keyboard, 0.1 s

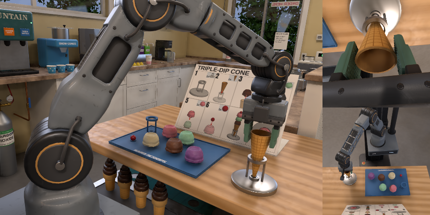R 266 241 612, 0 100 0, 84 0 -54, 52. Base. Camera 374, 1 26 96, 100 -4 0

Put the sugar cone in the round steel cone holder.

> x2
